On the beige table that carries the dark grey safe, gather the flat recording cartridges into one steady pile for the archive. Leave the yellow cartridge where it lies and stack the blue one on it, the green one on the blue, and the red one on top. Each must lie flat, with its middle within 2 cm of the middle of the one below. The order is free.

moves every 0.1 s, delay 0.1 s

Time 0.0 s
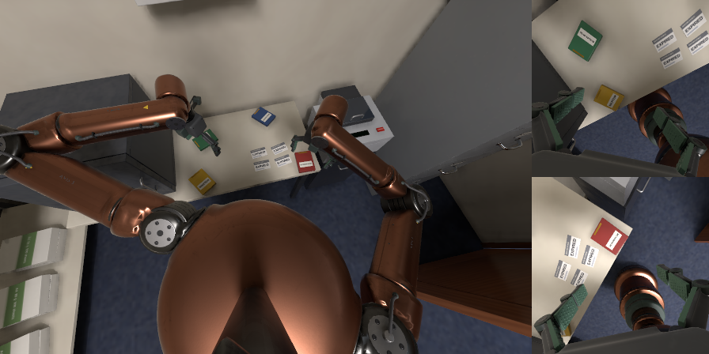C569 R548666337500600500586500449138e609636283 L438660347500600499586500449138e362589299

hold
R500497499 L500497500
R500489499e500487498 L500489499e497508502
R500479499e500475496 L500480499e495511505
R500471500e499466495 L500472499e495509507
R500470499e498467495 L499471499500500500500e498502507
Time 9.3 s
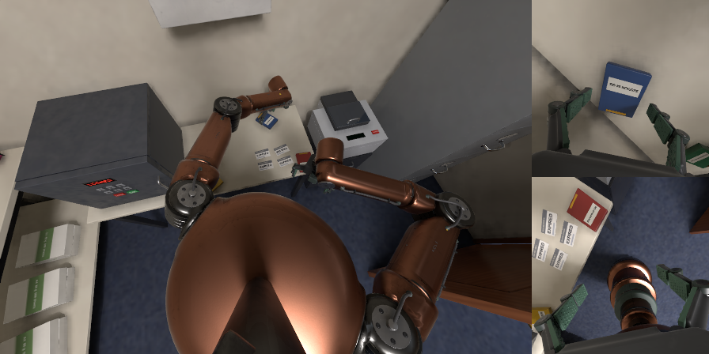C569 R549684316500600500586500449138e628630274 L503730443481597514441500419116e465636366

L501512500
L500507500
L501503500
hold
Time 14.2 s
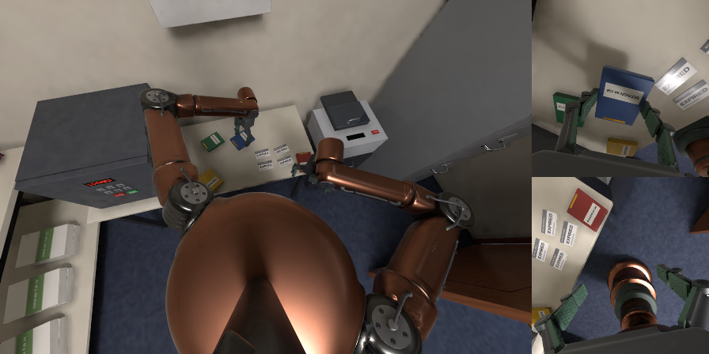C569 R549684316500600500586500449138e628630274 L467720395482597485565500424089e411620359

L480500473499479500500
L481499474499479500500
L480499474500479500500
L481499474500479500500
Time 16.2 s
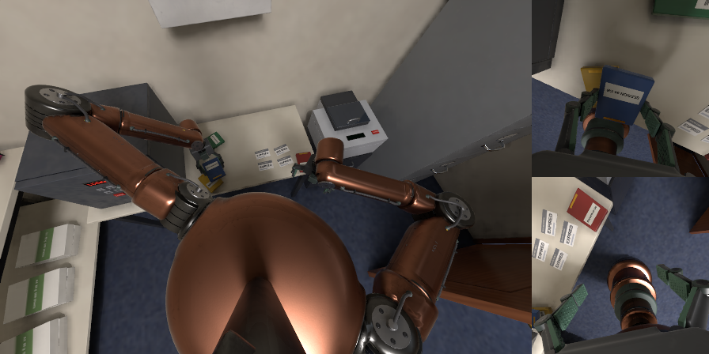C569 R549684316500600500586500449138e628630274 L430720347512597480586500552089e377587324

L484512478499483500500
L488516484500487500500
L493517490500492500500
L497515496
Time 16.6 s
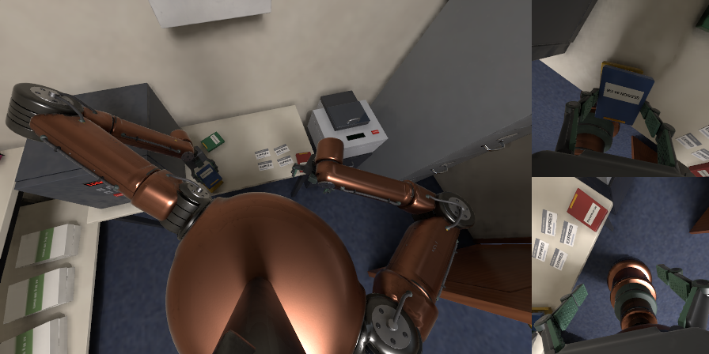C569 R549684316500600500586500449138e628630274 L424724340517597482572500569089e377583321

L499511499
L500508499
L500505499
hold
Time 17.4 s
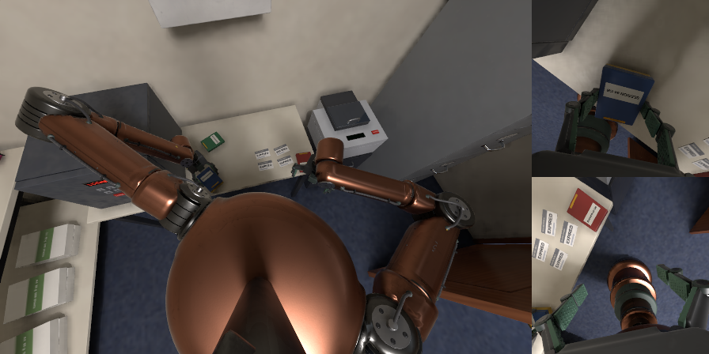C569 R549684316500600500586500449138e628630274 L423730338517597483570500571089e376587323

hold
hold
hold
hold
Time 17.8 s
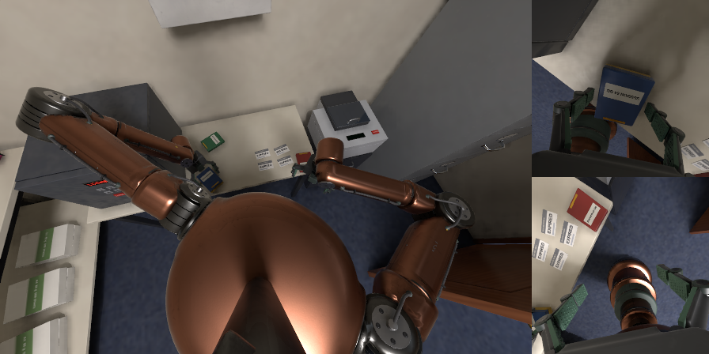C569 R549684316500600500586500449138e628630274 L423730339517597483569500572112e376588323

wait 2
L500490503500504500500
L500481507500508500500
L499477515500514500500
L500481520500518500504
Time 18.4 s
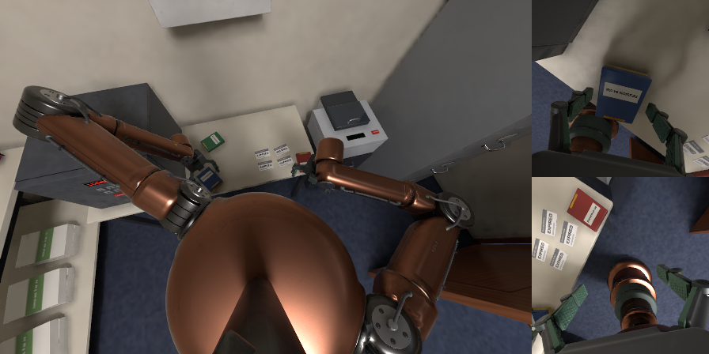C569 R549684316500600500586500449138e628630274 L423727340517597483572500569112e377585322

L499486526500521500500
L499491528500522500500
L499495530500523500497
L499498530499522500500
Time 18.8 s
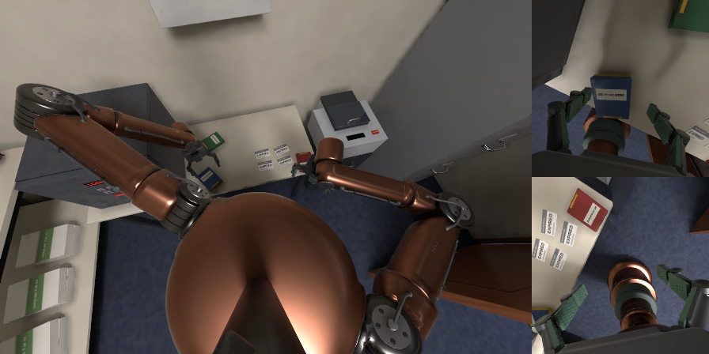C569 R549684316500600500586500449138e628630274 L423721348512597479587499549116e377585323

L499499531500522500500
L499500531500522500500
L498500531500522501500
L499500530500522501500
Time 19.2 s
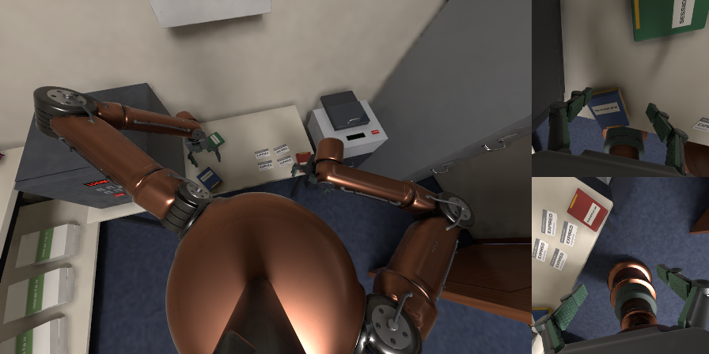C569 R549684316500600500586500449138e628630274 L422721360506597476598499522113e378591328

L499500530501522500500e508515515
L498501529501522500505e509514515
L498500530501522500500e510513515
L498500530500522501500
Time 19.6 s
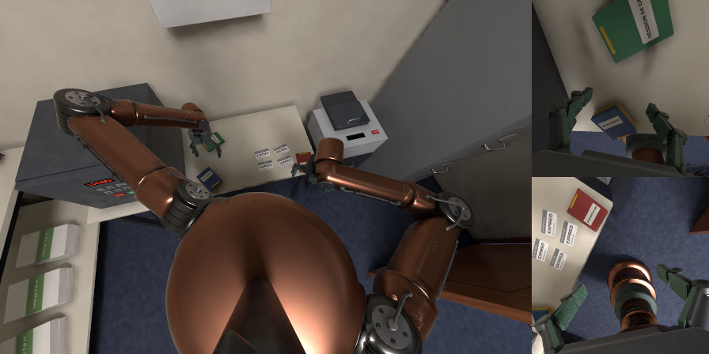C569 R550684316500600500586500449138e628630274 L421721371499597476600499493114e381598333

L498500531500522501500
L498500530500522501500
L498500530501522500500
L498501530501522500500
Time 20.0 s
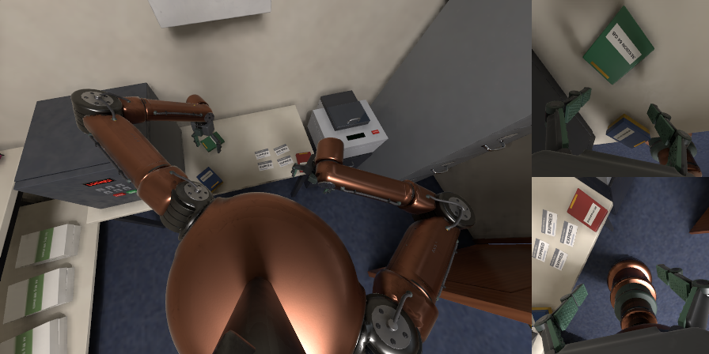C569 R549684316500600500586500449138e628630274 L420721382492597477594499465118e385603339

L498502531501522500503
L499503530500522501500
L499505528501521501497
L499507524501519500500
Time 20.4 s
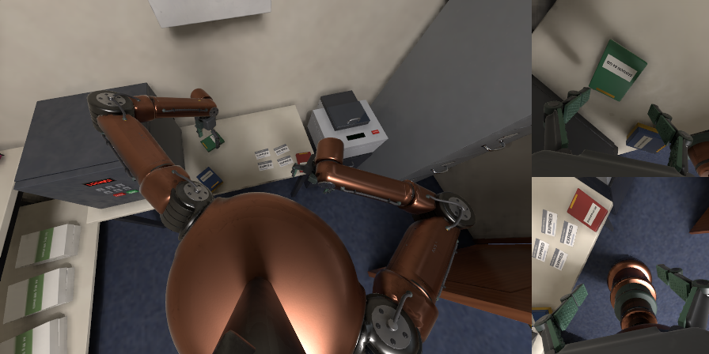C569 R549684316500600500586500449138e628630274 L420722394486597480580499440122e389608343

L499509518501515500500
L499510512500511500500
L500507506
hold
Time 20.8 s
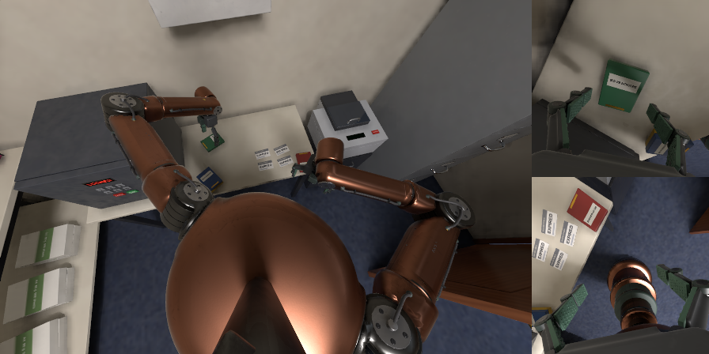C569 R549684316500600500586500449138e628630274 L419725401482597483565499424116e392613347

hold
L500500499501500500500
hold
hold
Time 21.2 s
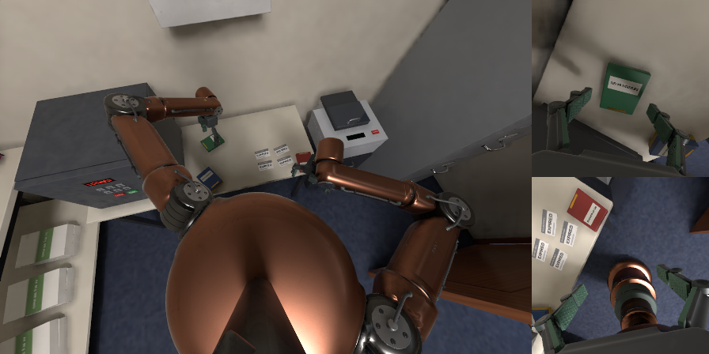C569 R549684316500600500586500449138e628630274 L419726402482597484564499423116e393614347

L500507499
L500514498
L500520498
L500518499
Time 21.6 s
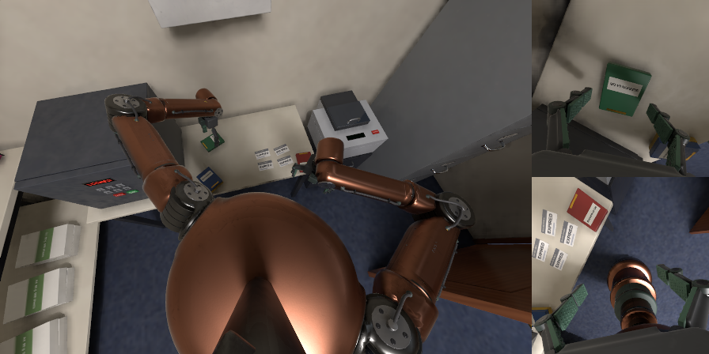C569 R549684316500600500586500449138e628630274 L419728402482597484564500423116e393615347

L500513499
L501508499
hold
hold
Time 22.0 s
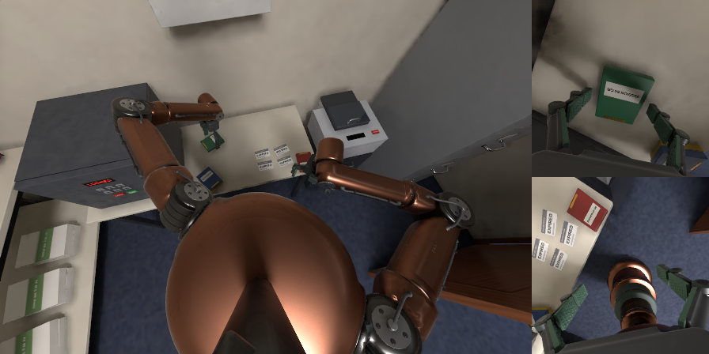C569 R549684316500600500586500449138e628630274 L419734401482597484564500423116e394619348

hold
L500499500500500500464
hold
hold
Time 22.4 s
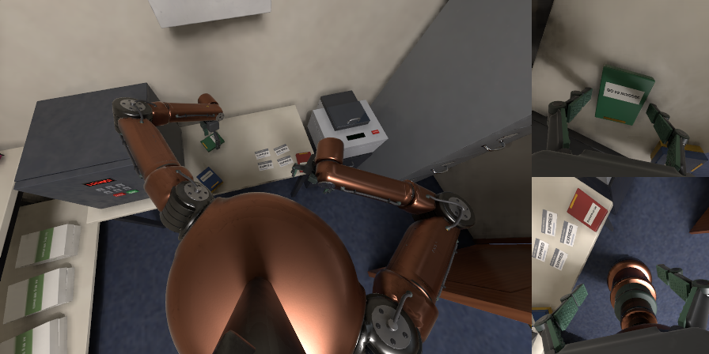C569 R549684316500600500586500449138e628630274 L419734401482597484564500423113e394619348

L500500500
hold
hold
hold
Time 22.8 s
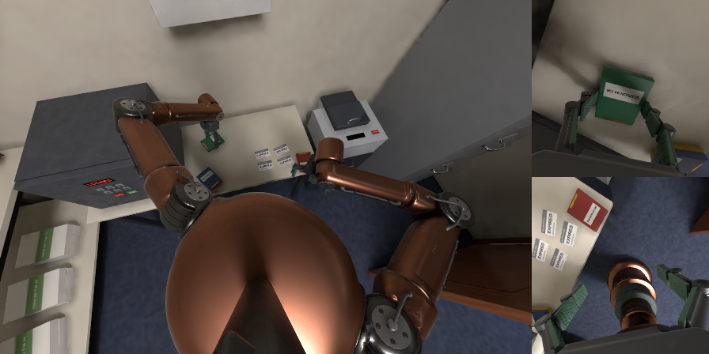C569 R549684316500600500586500449138e628630274 L419734402482597484564500423090e394619348

hold
hold
hold
hold
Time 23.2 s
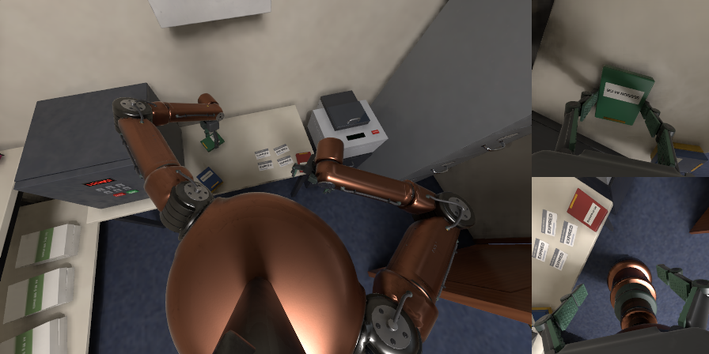C569 R549684316500600500586500449138e628630274 L419734402482597484564500423089e394619348

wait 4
L500501500
hold
hold
L500487500
L499475500
L499465500
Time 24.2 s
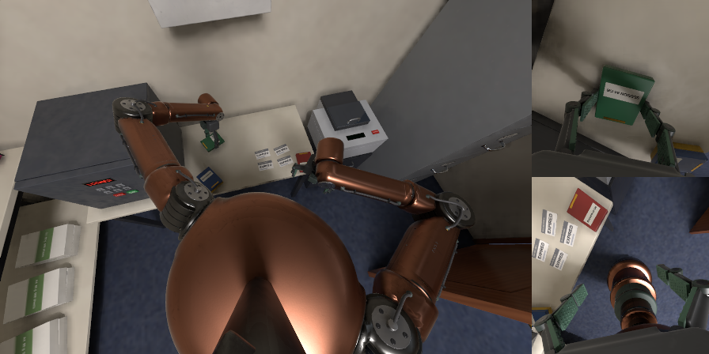C569 R549684316500600500586500449138e628630274 L419734401482597484564499423089e394618348

L500468499
L501479500
L500490500
hold
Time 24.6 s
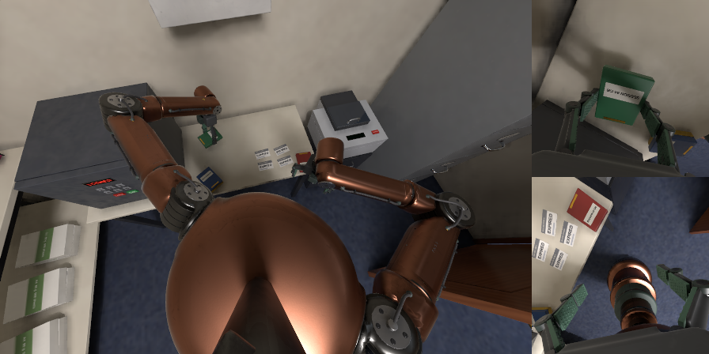C569 R549684316500600500586500449138e628630274 L419722402482597485564500423089e391612346

hold
hold
L501496494500496500500
L501494488500492500500
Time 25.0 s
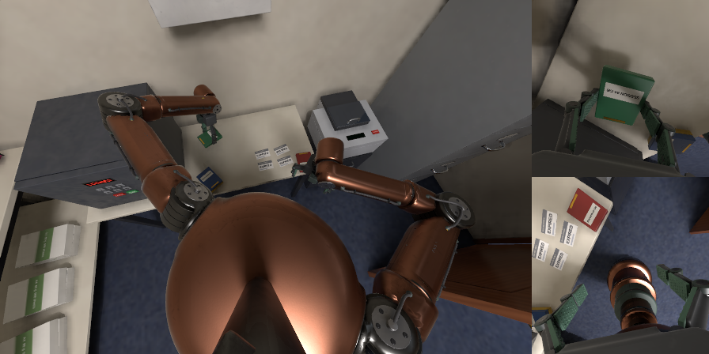C569 R549684316500600500586500449138e628630274 L419722401482597484564500423089e391612346

L501490480500486500500
L501489476500482500500
L502489474500480500500
L502491474499479500500
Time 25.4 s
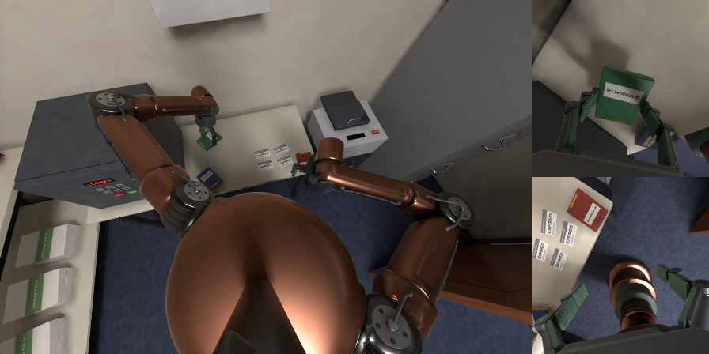C569 R549684316500600500586500449138e628630274 L420719394485597482577500436089e388608343

L501492473499479500500
L501493472499479500500
L502494472500479500500
L502495473500479500500
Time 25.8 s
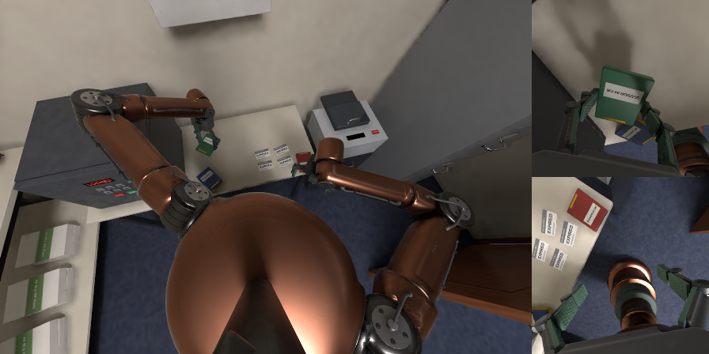C569 R549684316500600500586500449138e628630274 L420716384490597478591500459089e384602338

L502496472500480500500
L502497472499480499500
L502498472499480499500
L502499472499479500500
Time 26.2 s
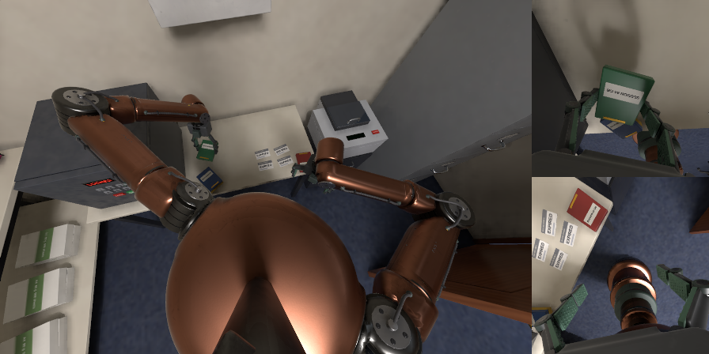C569 R549684316500600500586500449138e628630274 L421715374496597476599500485089e381596333

L502500472500479500500
L502499472500479500500
L502499471500480500500
L502499471500480500500
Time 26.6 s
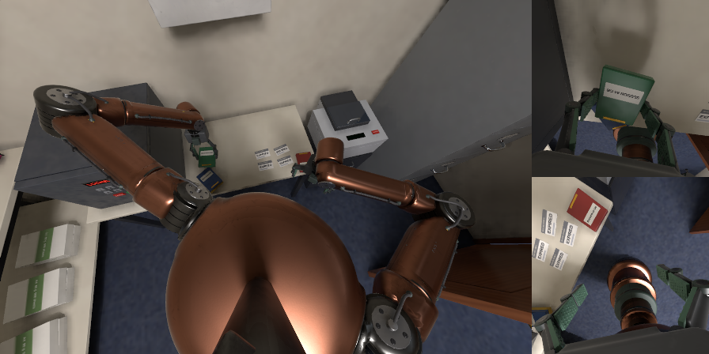C569 R549684316500600500586500449138e628630274 L422715364503597476599500512089e379590328

L502499472500480499500
L502499473499479499500
L502500473499479499500
L502501472499479500500
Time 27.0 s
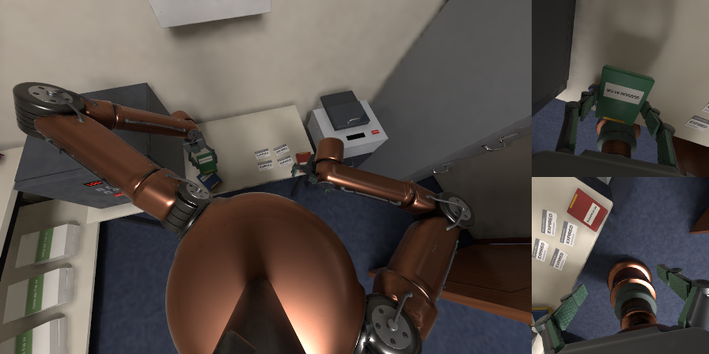C569 R549684316500600500586500449138e628630274 L422715353510597478592500538089e377584323

L502503473500480500500
L502505473500480500500
L501508476500481500500
L501511479500483500500
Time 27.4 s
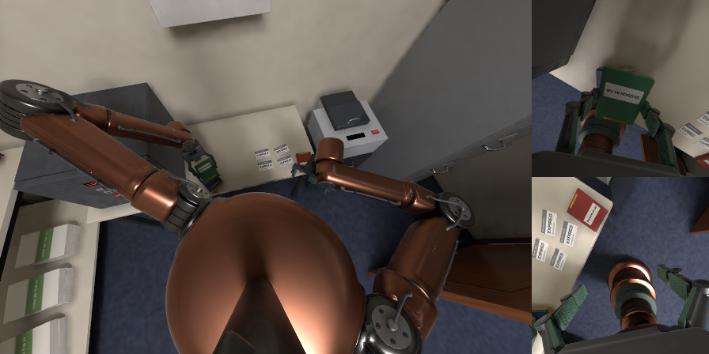C569 R549684316500600500586500449138e628630274 L423717344515597481579500561089e377579319

L501515485500489500500
L501516490500494500500
L500515495
L500511498
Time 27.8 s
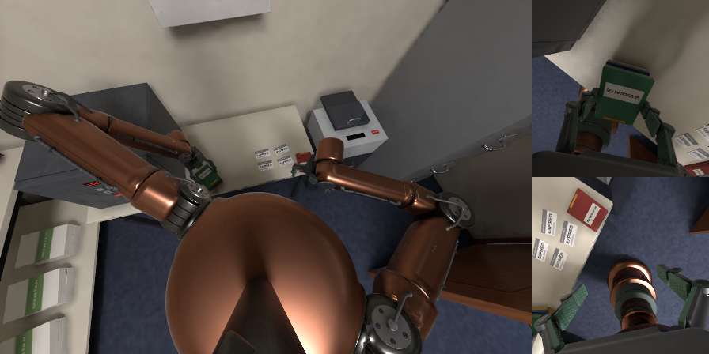C569 R549684316500600500586500449138e628630274 L423722338517597483570500572089e377580319

L500508499
L500504500
L500502500
hold
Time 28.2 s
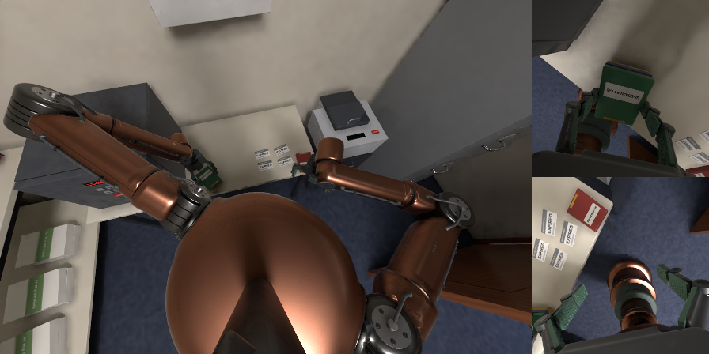C569 R549684316500600500586500449138e628630274 L423725338517597483570500572089e377583321

hold
L500501500500500500523
hold
hold
hold
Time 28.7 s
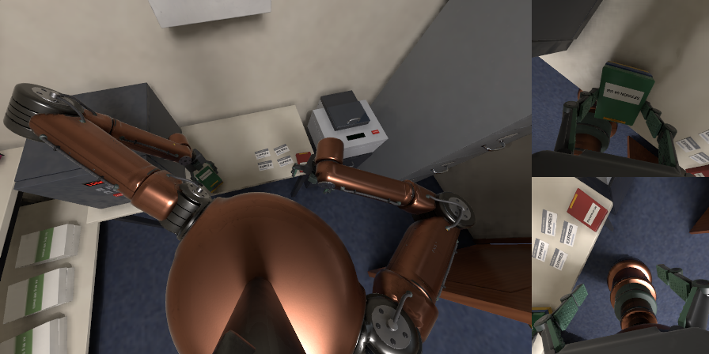C569 R549684316500600500586500449138e628630274 L423726338518597483570499572096e376583321

hold
hold
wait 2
L505489500
L512478502500502500500
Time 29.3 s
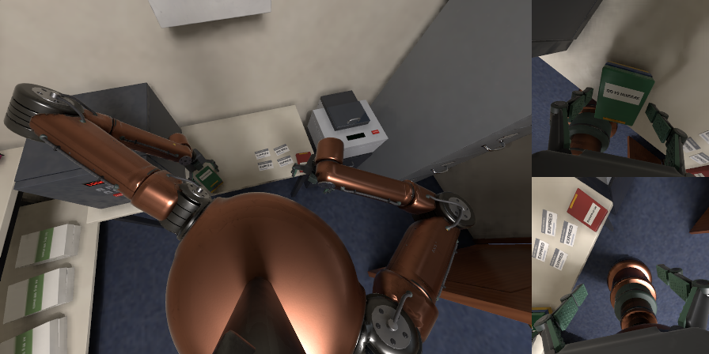C569 R549684316500600500586500449138e628630274 L423726338518597483570500572112e377583321

L529474506500504500500
L545479509500506500500
L557489511499507500500
L560497512499508500504
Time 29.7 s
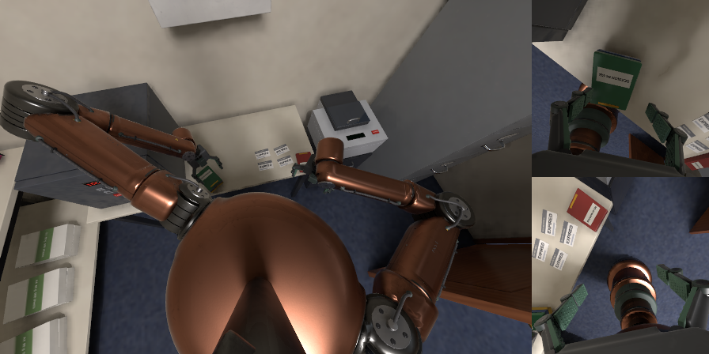C569 R549684316500600500586500449138e628630274 L433718340517597483573499569112e377582321

L561501512500508500500e509543533
L561502513501508500500e517543537
L560501513501508500497
L559502514500508500500
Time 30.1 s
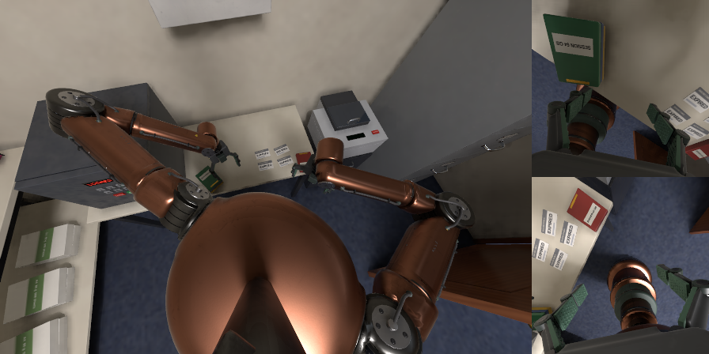C569 R549684316500600500586500449138e628630274 L455717345514597481579500561116e380597332

L558502514500508499500
L559502513500508499500
L559502512500508499500
L560502512501508500500
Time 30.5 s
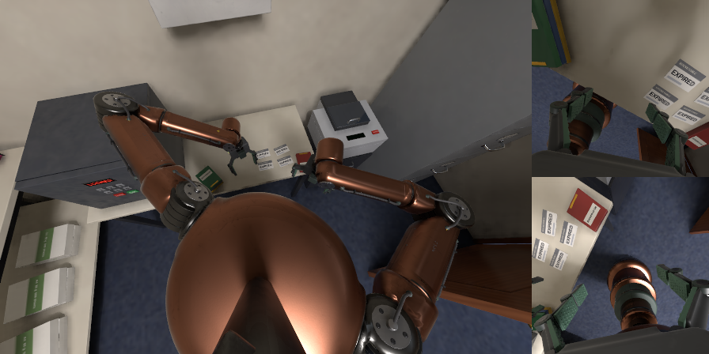C569 R549684316500600500586500449138e628630274 L477718350513597479585500552113e391612346

L560502513501507500500
L560502512501507500503
L560502513500508499500
L561502513500508499500
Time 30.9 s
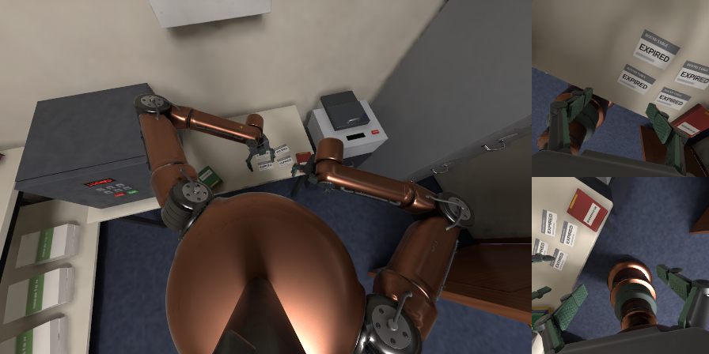C569 R549684316500600500586500449138e628630274 L499719355510597478590500544113e409624357

L560502513501508500500e558516518
L560503512501508500500e560513515
L559503512501508500500
L560502512501507499500
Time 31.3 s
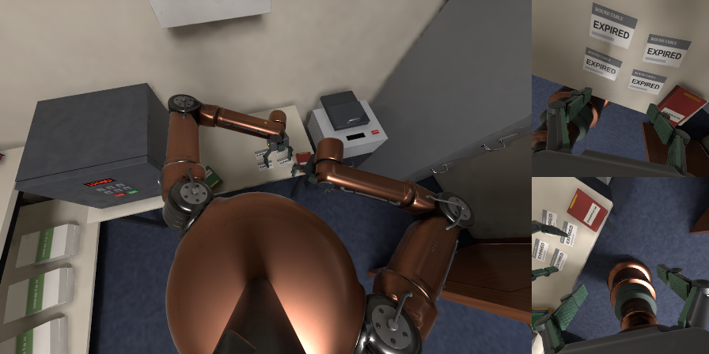C569 R549684316500600500586500449138e628630274 L522721360508597477594501533116e431632365

L559502512501507499500
L559503513501507499500
L555505512501507499500
L549508510501507499500
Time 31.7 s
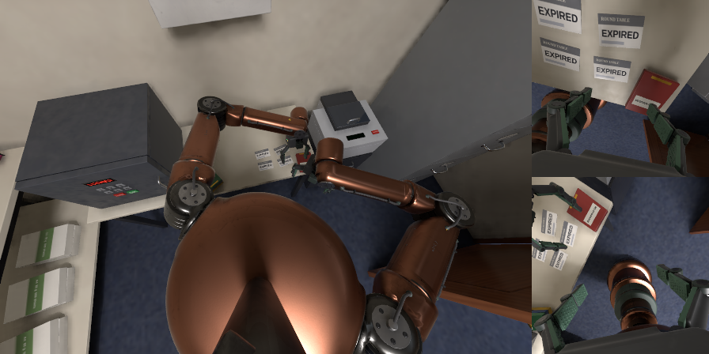C569 R549684316500600500586500449138e628630274 L544722365505597476597501524116e454636366

L536512508501505500500
L523513505501503500500
L511510503
hold
